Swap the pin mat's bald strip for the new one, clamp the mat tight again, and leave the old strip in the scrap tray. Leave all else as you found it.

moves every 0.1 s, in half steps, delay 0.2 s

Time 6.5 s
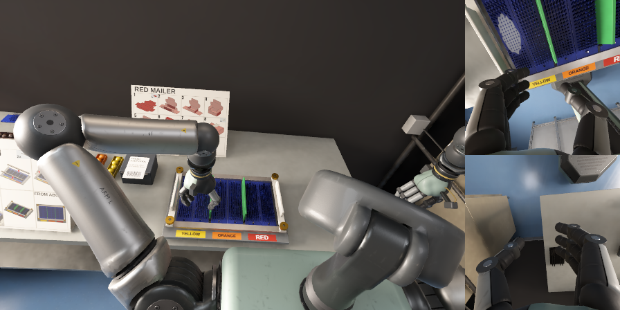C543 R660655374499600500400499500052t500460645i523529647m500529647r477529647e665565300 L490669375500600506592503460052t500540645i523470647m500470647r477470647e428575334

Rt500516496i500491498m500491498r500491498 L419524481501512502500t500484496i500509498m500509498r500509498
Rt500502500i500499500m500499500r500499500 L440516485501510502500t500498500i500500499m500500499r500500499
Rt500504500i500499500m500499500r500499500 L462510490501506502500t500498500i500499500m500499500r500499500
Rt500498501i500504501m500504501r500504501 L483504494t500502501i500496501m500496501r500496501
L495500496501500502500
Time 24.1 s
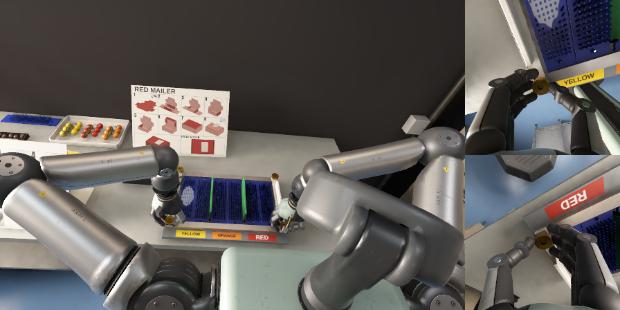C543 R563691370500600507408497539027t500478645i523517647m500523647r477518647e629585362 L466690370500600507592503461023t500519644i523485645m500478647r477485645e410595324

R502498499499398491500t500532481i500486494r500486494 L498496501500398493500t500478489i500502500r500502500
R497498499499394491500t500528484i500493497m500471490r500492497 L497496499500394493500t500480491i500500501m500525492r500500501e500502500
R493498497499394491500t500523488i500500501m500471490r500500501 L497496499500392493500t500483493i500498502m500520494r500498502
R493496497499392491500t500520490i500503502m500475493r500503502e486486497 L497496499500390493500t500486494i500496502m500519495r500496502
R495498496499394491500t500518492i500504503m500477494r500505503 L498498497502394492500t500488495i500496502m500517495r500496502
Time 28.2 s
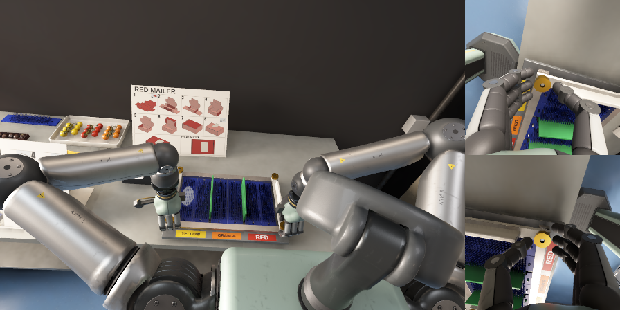C543 R563690370500600506513506401033t500474645i523524646m500525647r477524647e626577358 L466688370500600506487494599034t500526645i523476647m500475647r477476647e409597324

R501500497500606507500 L501498497500608507500
R501498497501604509500e506512506 L501498497500606504500e502494496
R502498499502606508500 L501498497500606504500
R502500499501606506500 L501498497500604507500
R502500499500606507500e503512505 L502500499500606507500
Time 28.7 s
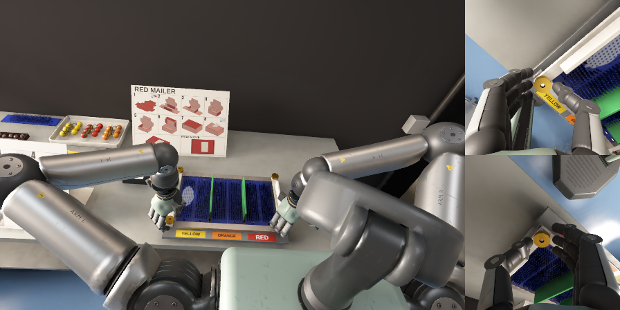C543 R562690370500600506429504430033t500474645i523524646m500524647r477524647e628580360 L466688370500600506571496570033t500526645i523476647m500476647r477476647e410595324

R502500499501606509500 L502500499499606505500e504494502
R502500499502602508500 L502500499500602504500
R502504496500578504500 L502502499500578504500
R501508497499548503500 L501506497499548503500
R502506499501522502500 L502504499501524502500
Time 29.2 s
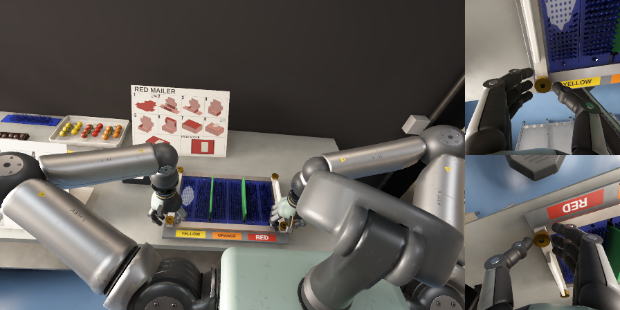C543 R562690370500600506405498532033t500474645i523524646m500524647r477524647e629584361 L466688370500600506595502469033t500526645i523476647m500476647r477476647e410595323

hold
L502498496500500500500
R501498497500500500500
hold
Rt500501500i500499500m500498500r500497500 Lt500498500i500502500m500502500r500502500
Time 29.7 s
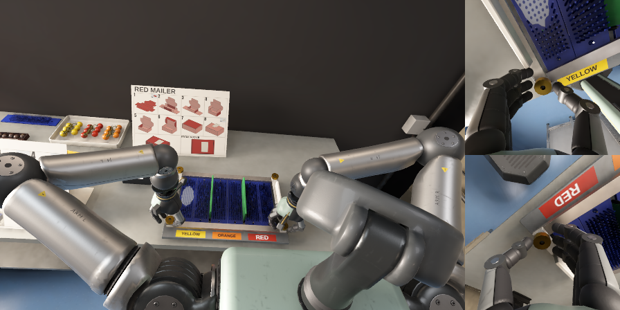C543 R562691370500600506415497552033t500474645i523524646m500524647r477524647e629586362 L466690370500600506585503448033t500526645i523476647m500476647r477476647e410595324

R503500498500496500500t500504500i500495500m500495500r500494500 L503498498500496500500t500495500i500505500m500505500r500505500
R504500495500492500500m500495500 L503498498500492500500t500495500m500505500
R504500495500490500500t500504500i500495500m500495500r500494500 L505498497500490500500t500495500i500505500m500505500r500505500e506492506
R505498497500490500500t500504500i500495500m500499500 L504498495500490500500t500499500i500501500m500501500r500502500e505492504
R505498497500486500500t500501500i500501500r500499500 L504498495500486500500t500486495i500506498m500509497r500506498
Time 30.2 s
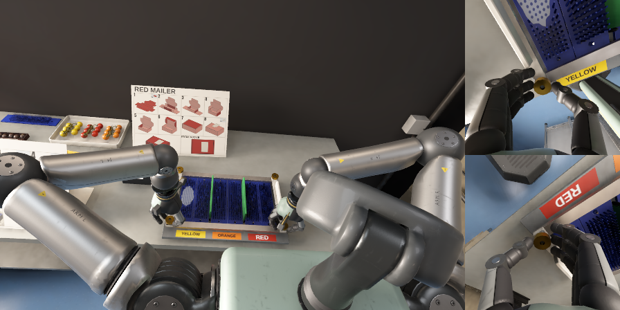C543 R562691370500600506413497550027t500477645i523521646m500521647r477520647e629586362 L466690370500600506587503450027t500523645i523480647m500479647r477480647e410595324

R505498497499476498500t500514495i500494498m500491497r500493497 L505498497501476497500t500473487i500513495m500517494r500513495
R503498498501456497500t500526488i500487495m500482494r500486494e495490496 L503498498501456497500t500466481i500518493m500522491r500517493
R503500498500436496500t500533481i500482493m500478491r500482492 L502498499501436497500t500471484i500513495m500523491r500512495
R502498499499416494500t500528484i500488495r500488495 L500498500500414496500t500474487m500526491r500507498
R497498499499400494500t500525487m500474491r500494498e493488497 L497496502500398496500t500479490i500500501m500523493r500501501e502500503
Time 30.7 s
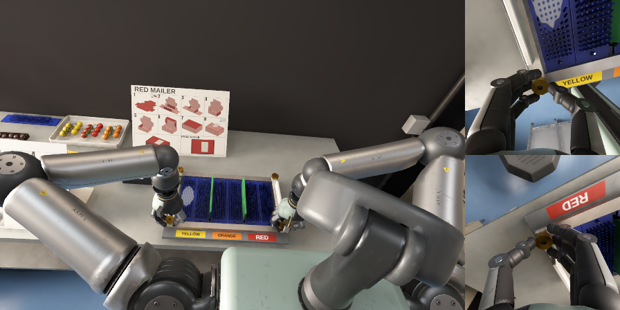C543 R563691370500600506404498529022t500482644i523513645m500522647r477511644e629585361 L467690370500600506596502471022t500516643i523492643m500477647r477492643e410595324

R495496499499392494500t500519491i500500501m500476493r500500501 L496496500501392495500t500484493i500497502m500521494r500497502
R495496499499390491500t500516493i500503502m500478494r500503502 L496496498501392495500t500487495i500495503m500519495r500495503e498504501
R493498497499392491500t500514494i500504503m500480495r500504503 L496498498500392493500t500491496i500494502m500517495r500494502e500502500
R495498496500394493500t500512495i500504502m500482495r500505502 L496498498500392493500t500493497i500494502m500515496r500494502
R497498495500392493500t500511496i500504502m500484496r500505502e488484496 L498498497500390493500t500495498i500494502m500513497r500494502
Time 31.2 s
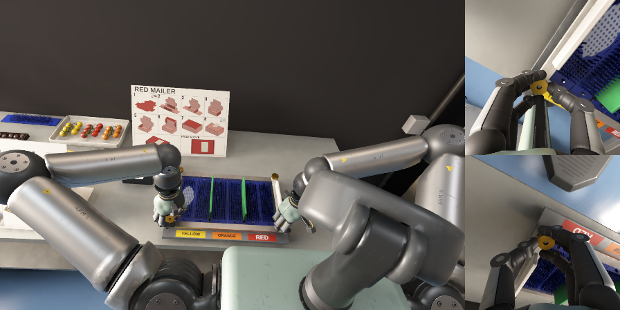C543 R564691371500600506420503441022t500485643i523503641m500524647r477500641e629582360 L467690371499600506581497559022t500515644i523496642m500476647r477496642e411595326

R498498497500392493500t500509497i500504502m500486497r500504502 L498498497501392495500m500514497
R498498497499392491500t500508497i500504502m500487497r500504502 L498498497501394495500t500490496i500499500m500515496r500499500e501502502
R498498497500394493500t500507497i500504501m500488497 L501498497501394495500t500488495i500501500r500501500
R500500496499394494500t500506498i500504501m500489498r500503501e487486494 L499498498500394496500t500486495
R500500496499394494500t500505498m500490498r500503501 L501498497500394496500t500485494i500502499m500515495r500502499
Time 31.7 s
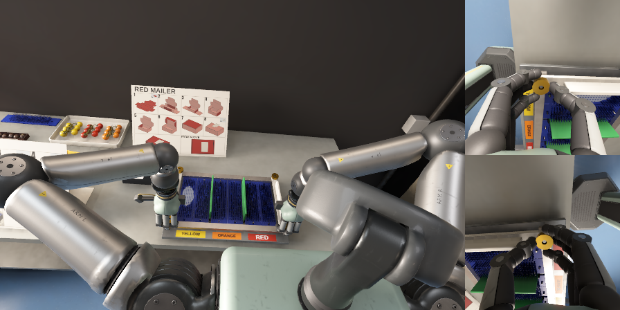C543 R562691371500600506499506400023t500482645i523508644m500523647r477506644e626578359 L466689371500600506501494600023t500519645i523489644m500478647r477489645e410597325

R500498496500392493500m500489498 L501498497501392495500e501502502
R500500496500394493500t500506497m500489497r500501500 L500498496501394495500t500487495i500501500m500515496r500501500
R501500497499392494500t500507497m500488497e489486493 L501498495500392496500
R501498497500392496500t500508497 L502498496500392496500e502500503
R502498496500392496500t500510496i500498499m500487496r500498499 L502498496501392497500t500489496
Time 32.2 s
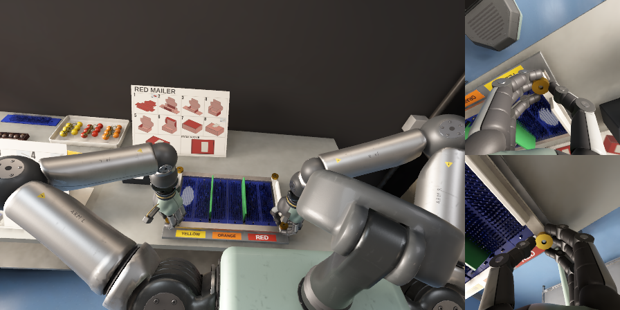C543 R562691370501600505590502455023t500481645i523512645m500522648r477510645e622574357 L465689370500600505411498545023t500518645i523491644m500478647r477491644e409598324

R502498496500400496500t500512496i500497499m500485495r500497499 L502498496501400497500t500490496i500499500m500513496r500499500
R501500497500438496500 L502498496501438497500t500491497m500512497
L503498498502480499500t500492498i500498501r500498501
R502498499500498500500m500484495 Lm500514496
Rt500509497m500486496 L503498498500500500500
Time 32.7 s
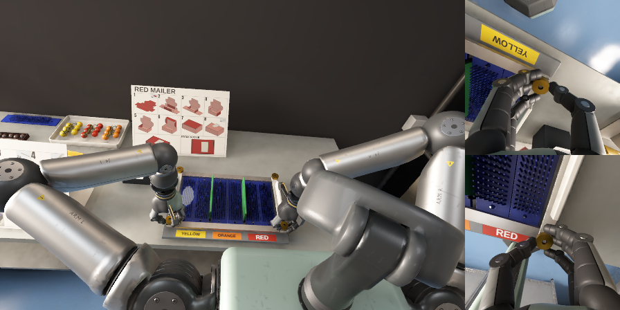C543 R562691370500600505591498541022t500483644i523510644m500523648r477508644e620571356 L465689370500600505409502460023t500518645i523491644m500478647r477490644e409599324

Rt500506498m500490497 Lt500494498m500510497
R504498500t500502499m500496499 L502498499500502500500t500498499m500503499
R504498500501504502500t500500499i500501500m500501500 L504498500500504500500t500500499m500499500
R504496500501510502500t500500499r500501500 L504496500500508500500m500499500
R504494500500516500500t500500499i500502500m500501500r500502500 L504494500500516500500t500501500i500499500m500499500r500499500
